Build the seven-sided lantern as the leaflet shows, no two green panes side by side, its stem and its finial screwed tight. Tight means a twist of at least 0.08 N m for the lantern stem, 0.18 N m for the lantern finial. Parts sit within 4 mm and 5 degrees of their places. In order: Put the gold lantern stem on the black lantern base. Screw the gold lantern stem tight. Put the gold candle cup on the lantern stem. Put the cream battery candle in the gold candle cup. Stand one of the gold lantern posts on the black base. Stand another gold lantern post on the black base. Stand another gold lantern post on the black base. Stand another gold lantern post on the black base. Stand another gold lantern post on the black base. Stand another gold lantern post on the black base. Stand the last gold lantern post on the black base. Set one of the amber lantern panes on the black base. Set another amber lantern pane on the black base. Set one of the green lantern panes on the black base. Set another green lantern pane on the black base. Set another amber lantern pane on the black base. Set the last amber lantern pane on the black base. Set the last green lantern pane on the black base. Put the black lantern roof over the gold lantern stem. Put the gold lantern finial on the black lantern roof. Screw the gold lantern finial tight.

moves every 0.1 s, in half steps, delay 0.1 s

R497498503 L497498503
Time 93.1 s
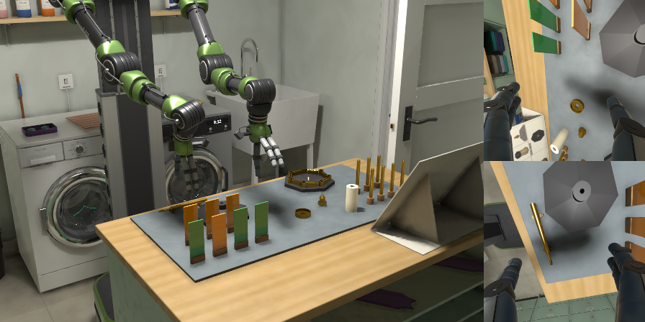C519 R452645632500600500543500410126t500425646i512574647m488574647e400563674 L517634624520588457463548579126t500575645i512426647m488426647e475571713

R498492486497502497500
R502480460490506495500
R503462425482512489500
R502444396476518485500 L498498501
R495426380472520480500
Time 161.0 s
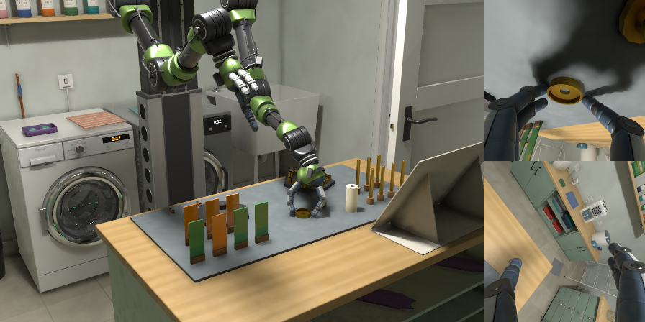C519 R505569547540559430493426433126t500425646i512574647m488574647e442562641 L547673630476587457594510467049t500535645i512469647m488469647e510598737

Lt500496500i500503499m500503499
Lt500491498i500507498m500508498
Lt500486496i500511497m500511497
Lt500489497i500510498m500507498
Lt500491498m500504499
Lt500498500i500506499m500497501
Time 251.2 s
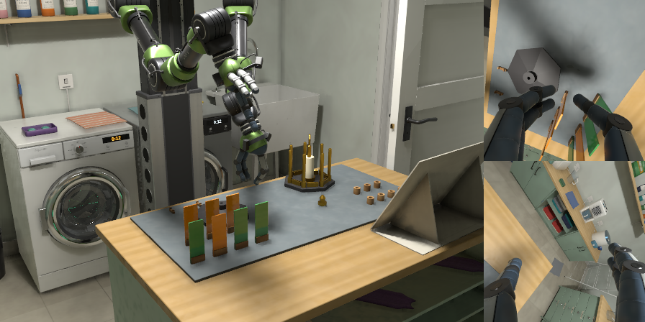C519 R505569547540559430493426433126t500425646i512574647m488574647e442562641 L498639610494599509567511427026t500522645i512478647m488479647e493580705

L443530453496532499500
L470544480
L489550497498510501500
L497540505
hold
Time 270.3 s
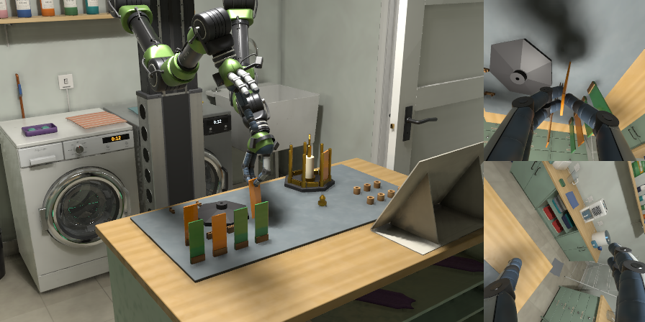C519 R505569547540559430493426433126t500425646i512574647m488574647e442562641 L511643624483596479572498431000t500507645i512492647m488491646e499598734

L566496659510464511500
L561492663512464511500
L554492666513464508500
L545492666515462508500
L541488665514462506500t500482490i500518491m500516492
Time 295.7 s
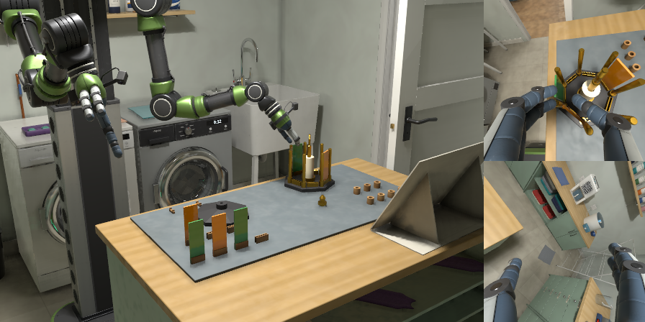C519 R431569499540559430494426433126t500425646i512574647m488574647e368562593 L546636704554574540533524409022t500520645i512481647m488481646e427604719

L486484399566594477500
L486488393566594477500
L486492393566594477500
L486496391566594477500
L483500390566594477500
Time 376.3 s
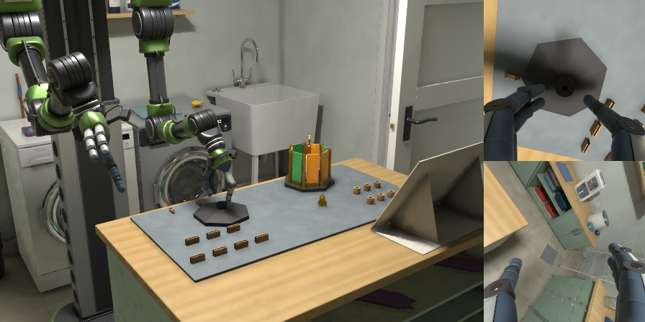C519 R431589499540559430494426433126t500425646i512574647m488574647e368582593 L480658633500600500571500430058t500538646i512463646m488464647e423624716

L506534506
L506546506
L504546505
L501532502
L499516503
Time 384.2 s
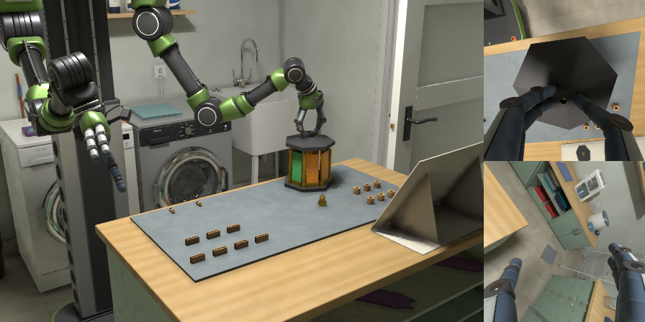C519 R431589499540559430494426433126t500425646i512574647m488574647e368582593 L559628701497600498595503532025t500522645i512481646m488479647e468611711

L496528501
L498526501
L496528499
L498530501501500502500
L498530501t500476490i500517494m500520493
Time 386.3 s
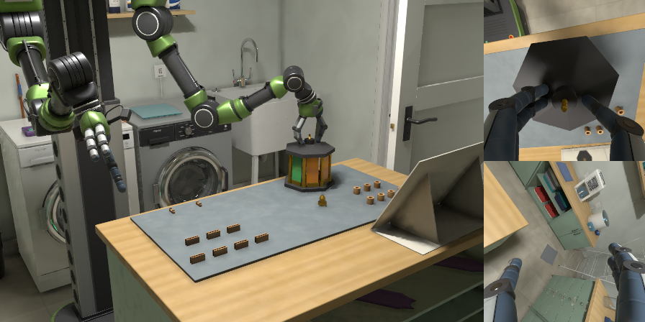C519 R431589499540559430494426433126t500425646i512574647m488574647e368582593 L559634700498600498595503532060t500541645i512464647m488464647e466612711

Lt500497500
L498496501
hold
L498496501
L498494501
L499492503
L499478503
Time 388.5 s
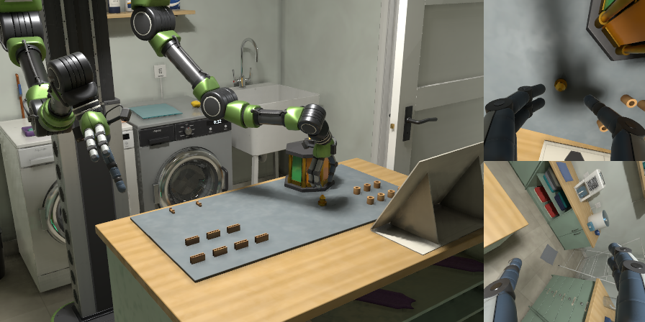C519 R431589499540559430494426433126t500425646i512574647m488574647e368582593 L565660651500600500568500573058t500538645i512463647m488463647e479595684

L494514494
hold
hold
hold
L498512501500504500500
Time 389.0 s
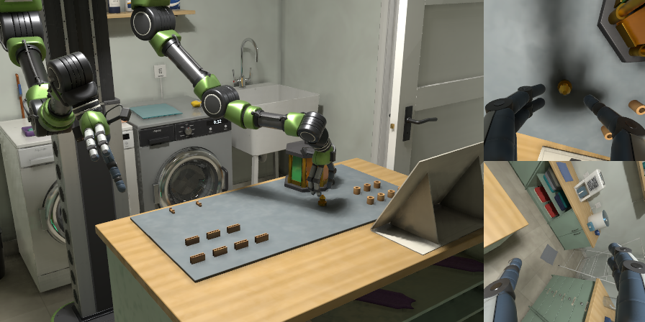C519 R431589499540559430494426433126t500425646i512574647m488574647e368582593 L565662650500600500567500574058t500538645i512463647m488463647e480594683

L498526501
L499534503500504500500
L499534503500504500500
L498532501500502500500
L496530501
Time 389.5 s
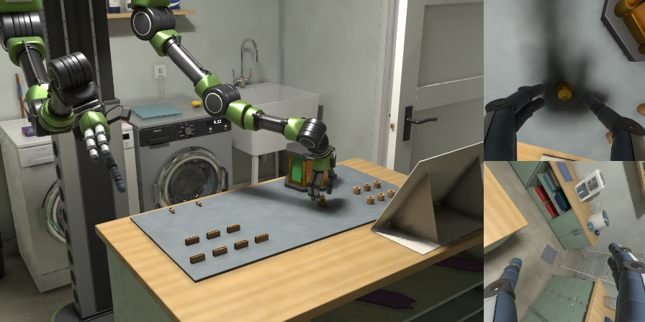C519 R431589499540559430494426433126t500425646i512574647m488574647e368582593 L565669650500600500569500572058t500538645i512463647m488463647e481592682

L496520501
hold
hold
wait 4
L495498504
hold
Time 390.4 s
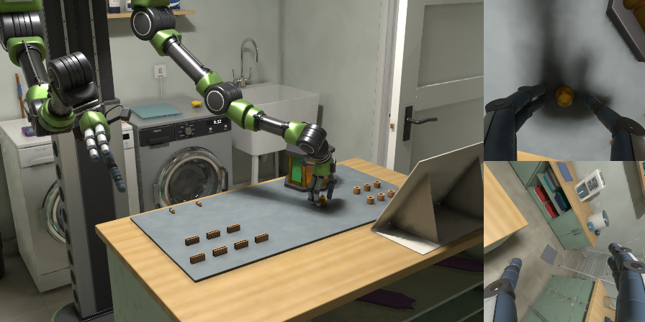C519 R431589499540559430494426433126t500425646i512574647m488574647e368582593 L565671650500600500569500572058t500538645i512463647m488463647e482590682

hold
hold
Lt500496500i500505500m500504500
Lt500495500m500505500
Lt500495500i500506500m500505500
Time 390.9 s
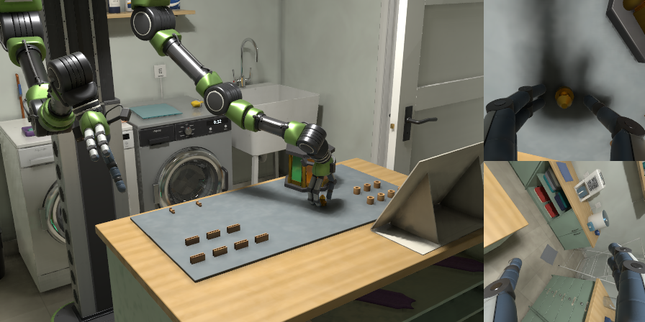C519 R431589499540559430494426433126t500425646i512574647m488574647e368582593 L565671650500600500569500572052t500535646i512466647m488466647e482591682

Lt500495500i500506500m500505500
Lt500495500i500506500m500505500
Lt500495500i500506500m500505500
Lt500495500i500506500m500505500
Lt500495500i500506500m500505500
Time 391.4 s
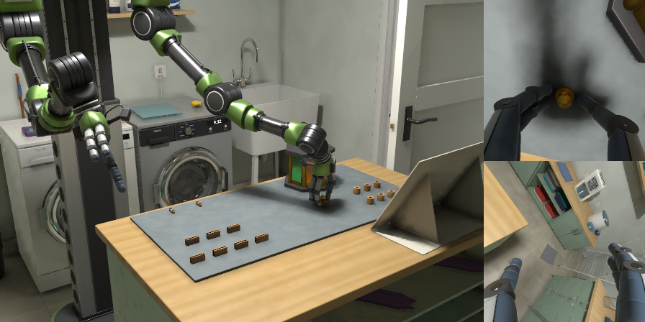C519 R431589499540559430494426433126t500425646i512574647m488574647e368582593 L565671650500600500569500572037t500528646i512475647m488473647e482591682

Lt500495500i500506500m500505500
Lt500495500i500506500m500505500
Lt500495500i500506500m500505500
Lt500495500i500506500m500505500
Lt500495500i500506500m500505500
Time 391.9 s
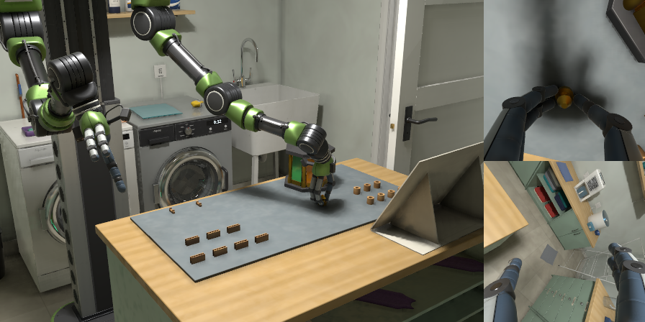C519 R431589499540559430494426433126t500425646i512574647m488574647e368582593 L565671650500600500569500572022t500521646i512483647m488480647e482591682

Lt500499500i500502499m500505500
Lm500505500
Lm500505500
L496496501m500506500
L496492501t500496499i500502499m500502499
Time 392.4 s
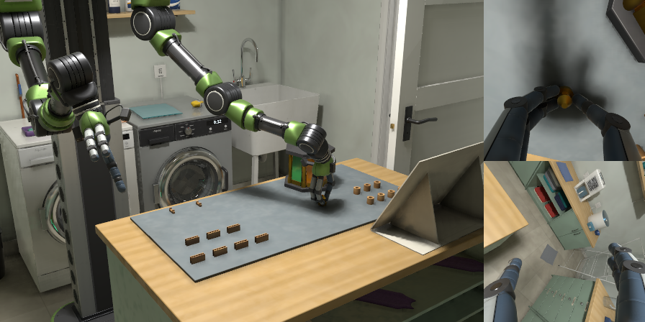C519 R431589499540559430494426433126t500425646i512574647m488574647e368582593 L565671650500600500569500572018t500520646i512485647m488486647e482591682

L496486501t500493498i500505499m500503498
L497474503t500493498i500505499m500503498
L497462503t500494498i500504499m500504498
L497452503t500495498i500505498m500505498
L496450501t500494498i500506498
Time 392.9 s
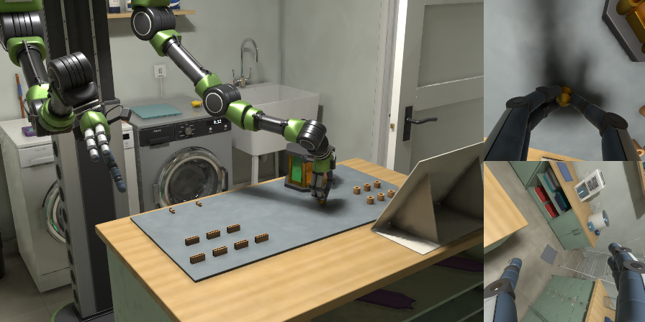C519 R431589499540559430494426433126t500425646i512574647m488574647e368582593 L565665650500600500569500572011t500516645i512487646m488489646e480593683

L496462501t500493498m500505499
L496478501i500507498
Lt500492497m500506498
Lt500491496i500509497m500507497
Lt500489496m500508497
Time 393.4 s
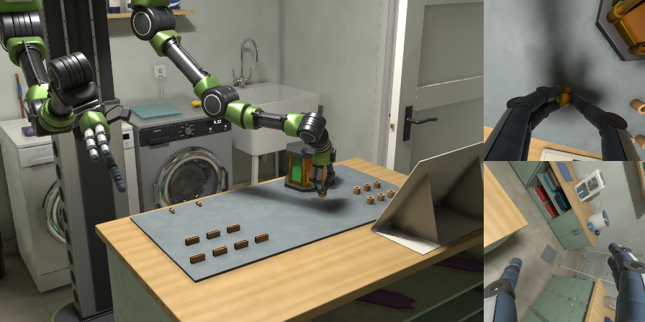C519 R431589499540559430494426433126t500425646i512574647m488574647e368582593 L565662650500600500569500572009t500515644i512488646m488489646e480594683

Li500510496
R496494501 L496492501
R496484501e501482497 L496484501e504480494
R496470501e501468497 L496470501e504466494
R496454501e501452497 L496452501e504450494
R497440503e503440495 L496436501e503442497
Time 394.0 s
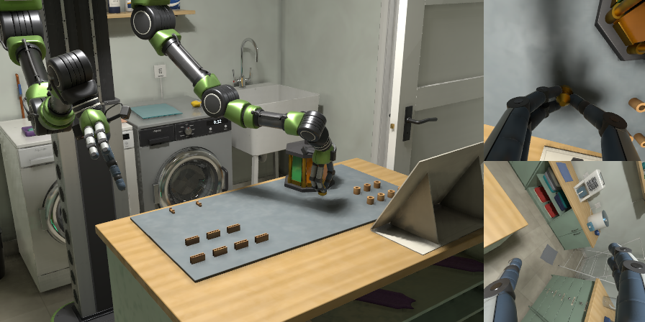C519 R431585499540559430494426433126t500425646i512574647m488574647e368579593 L565658650500600500569500572009t500515644i512488646m488489646e479591683

R497432503e503434495 L496430501e503438497
R496432501e503434495 L496430501e503436497
R496436501e503436495 L496436501e505436496
R498442501e501438497 L498440501e505436496
R498442501e501438497 L498440501e505438496
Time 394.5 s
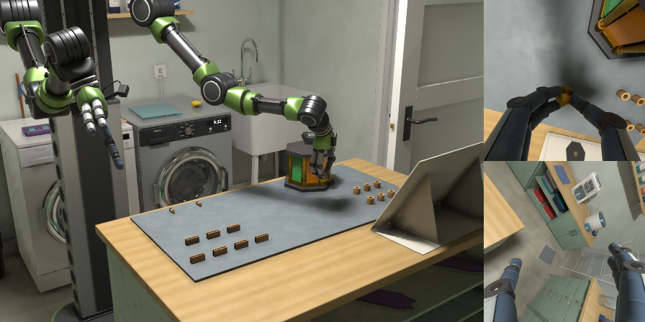C519 R431573499540559430494426433126t500425646i512574647m488574647e368567592 L565646650500600500569500572009t500515644i512488646m488489646e479579683

R496444501e501440497 L497442503e505438496
R496442501e501440497 L497442503e505438496
R496444501e501442497 L497444503e505438496
R496444501e501442497 L496444501e504438494
R496448501e501442497 L496446501e504438494
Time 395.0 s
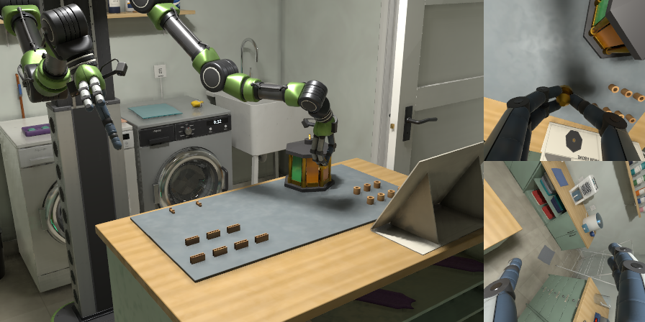C519 R431562499540559430494426433126t500425646i512574647m488574647e368555592 L565635650500600500569500572009t500515644i512488646m488489646e479568683

R496456501e500446500 L496454501e506436494
R497472503e500460500 L496468501e506450494
hold
hold
hold
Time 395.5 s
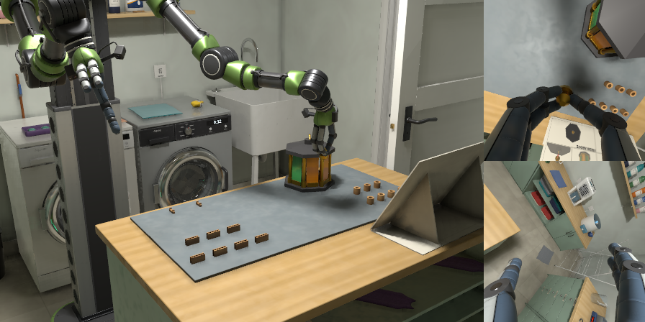C519 R431556499540559430494426433126t500425646i512574647m488574647e368549593 L565628650500600500569500572009t500515644i512488646m488489646e480560683

hold
R496496501 B495500500
B482500500
B466501500
B454501499
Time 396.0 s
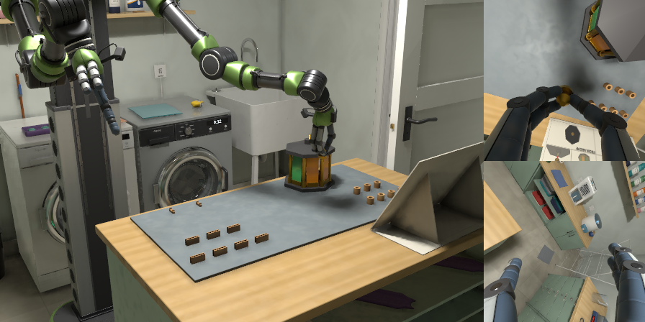C519 R427557505540560431494426433126t500425646i512574647m488574647e364549599 L561629656499600501569500572009t500515644i512488646m488489646e475561690

B450501499
Li500511495 B454500500
B465500500
B483500500
hold
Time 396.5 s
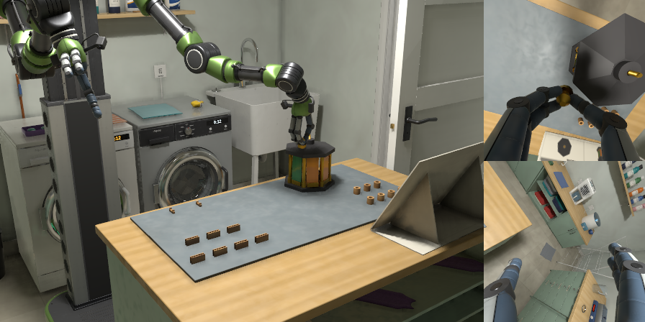C519 R415554525540559430493425434126t500425646i512574647m488574647e353548616 L549627675500600499569500572009t500515645i512488646m488490646e466560706

hold
hold
hold
hold
hold
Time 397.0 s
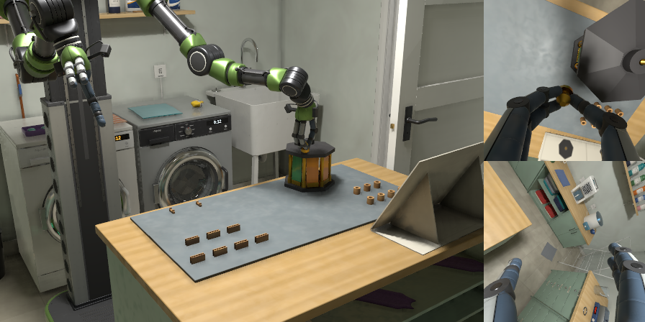C519 R417555521540559430494426433126t500425646i512574647m488574647e354549615 L551628672500600500569500572009t500515645i512488646m488490646e465561706

hold
hold
hold
hold
hold
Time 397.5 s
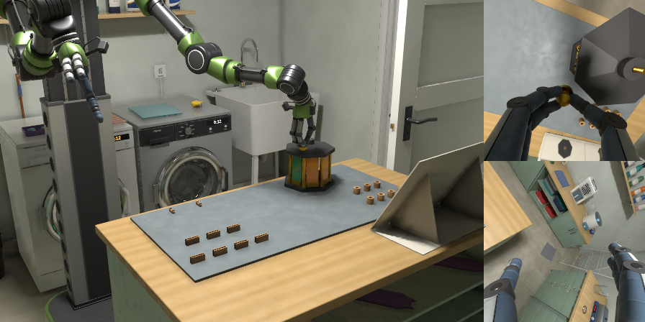C519 R417556521540559430494426433126t500425646i512574647m488574647e354549615 L551629672500600500569500572009t500515645i512488646m488490646e466560705

hold
L504484526498484501500
L515474548495466504500
L528460575493444504500
L535452594494428506500
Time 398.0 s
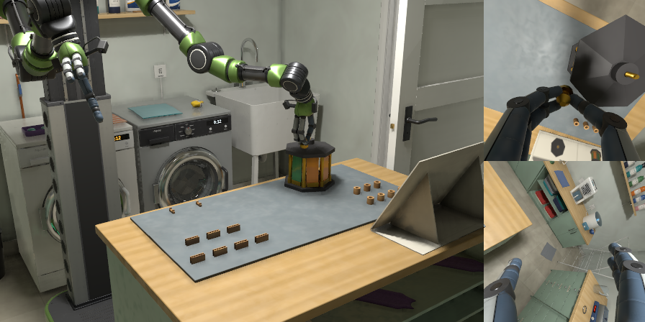C519 R416555522540559430494426433126t500425646i512574647m488574647e353549615 L554625680498600497553503584009t500515645i512488646m488490646e469558707

L536444610494420506500
L531444614494418506500
L521458603496426506500
L509478581497438503500m500506498
R494498502 L500506551499460503500
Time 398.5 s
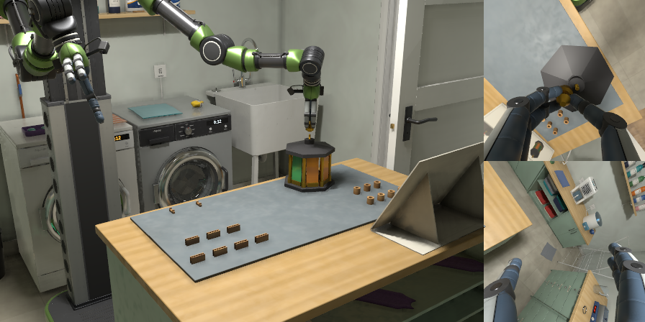C519 R417555522540559430494426433126t500425646i512574647m488574647e353549615 L559617698497600492508508599009t500515645i512488646m488490646e478552716

L496522527
L497522509
hold
L496502501500500500500
hold
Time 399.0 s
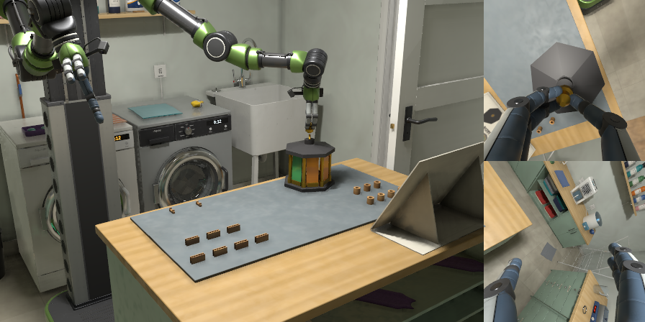C519 R417556521540559430494426433126t500425646i512574647m488574647e353549615 L559621701498600492499508600009t500515645i512488646m488489646e479551717

hold
L494496502
hold
hold
L495496497
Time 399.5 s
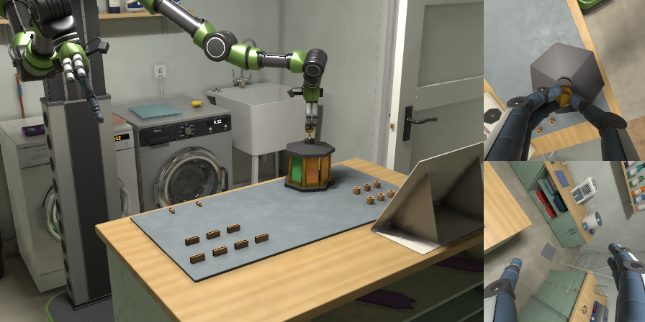C519 R417555522540559430494426433126t500425646i512574647m488574647e353549615 L559621701497600492499508600009t500515645i512488646m488489646e479551717

hold
L494496500
hold
hold
hold
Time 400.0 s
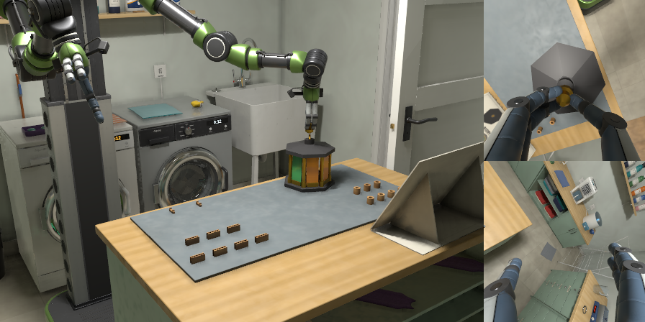C519 R417555522540559430494426433126t500425646i512574647m488574647e353549615 L559621701497600492499508600009t500515645i512488646m488489646e479551717

L496500501
L498504501
hold
hold
hold
hold
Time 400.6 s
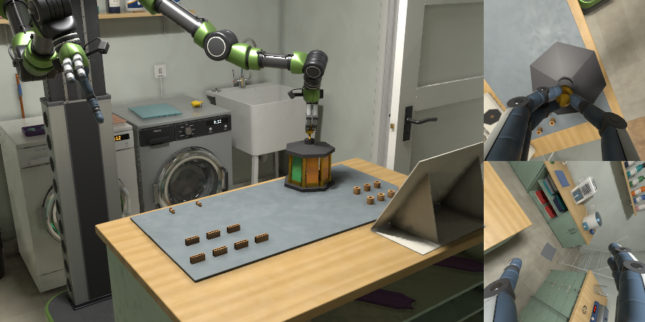C519 R417555521540559430494426433126t500425646i512574647m488574647e353549615 L560622701497600492499508600009t500515645i512488646m488489646e480550717

L496500499
L496504499
L496508499
L496512501
L494516502
L494516502
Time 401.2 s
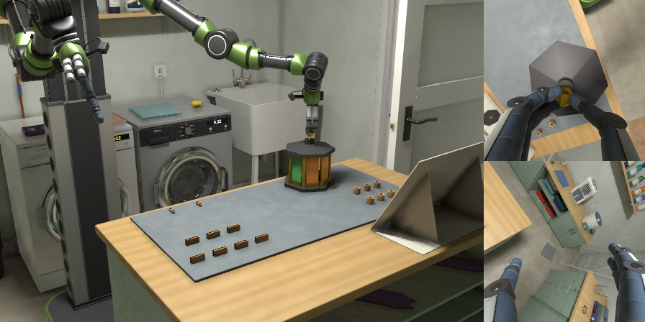C519 R417555521540559430494426433126t500425646i512574647m488574647e353549615 L560624701497600492499508600009t500515645i512488646m488489646e481548716

hold
hold
hold
L496502501
hold
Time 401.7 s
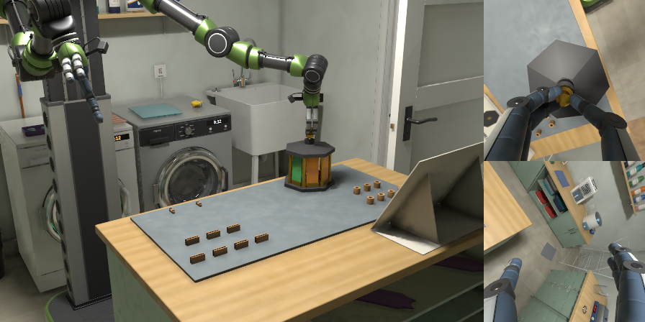C519 R416555522540559430494426433126t500425646i512574647m488574647e354549615 L560626701498600492499508600009t500515645i512488646m488490646e482547716

hold
hold
L496502501500520500500
L496502501500542500500
L497502499500576500500
L497502499500604500500
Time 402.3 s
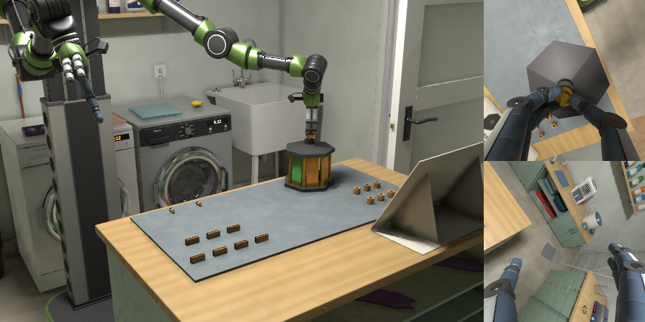C519 R417555521540559430494426433126t500425646i512574647m488574647e354549615 L560626701496600492518508598009t500515645i512488646m488490646e478552717

L497502499500622500500
L496504499499632498500
L496504499499634498500t500490496i500512495m500505499
L494502500499634498500
L494502500501634497500
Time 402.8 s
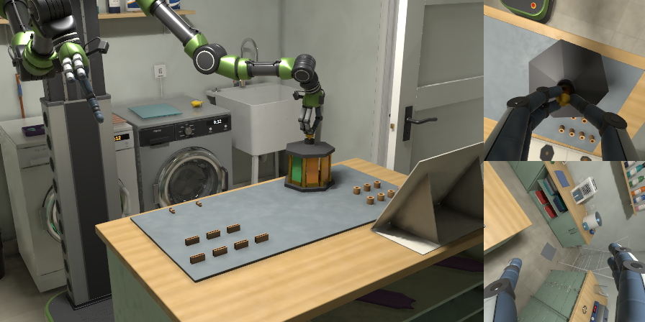C519 R417555522540559430494426433126t500425646i512574647m488574647e354549615 L560626701492600497582509556009t500515644i512488646m488490646e467566722

L494502500501628497500
L494502500501594497500
L496502501
hold
hold
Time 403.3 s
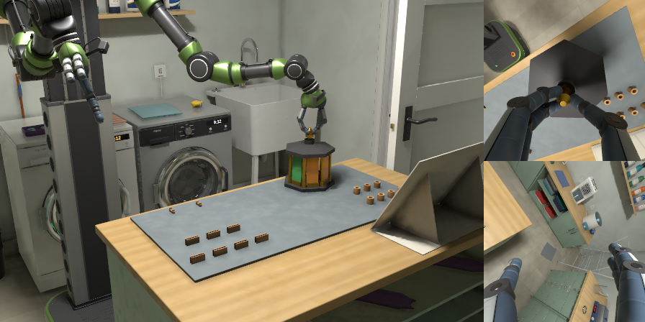C519 R417555522540559430494426433126t500425646i512574647m488574647e354549615 L560626700493600503599507492009t500515644i512489646m488490646e463570725

hold
hold
L494504502500498500500t500495498i500506497m500502499
L494504502500494500500t500501500i500501500m500501500
L494504502500492500500t500502500i500498500m500499500
L496504501501488502500t500503500i500497500m500497500
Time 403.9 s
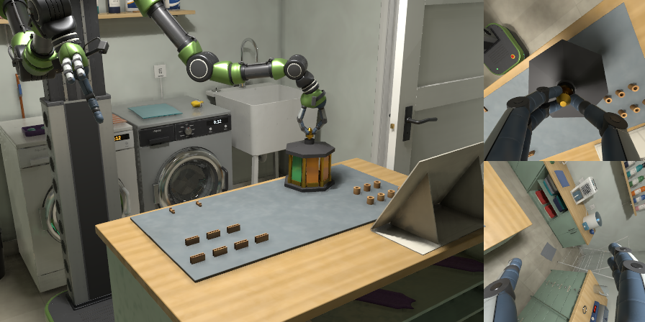C519 R417555521540559430494426433126t500425646i512574647m488574647e354549615 L559626700493600503599507493010t500516645i512488646m488490645e463570725

L496504501499474504500t500503500i500496500m500495500
L499504503500454506500t500508500i500489500m500487501
L499504504497422511500t500514501i500484501m500481502
L500504506494392514500t500514501i500485501m500480502
L501500508490372516500t500505501i500494501m500491501
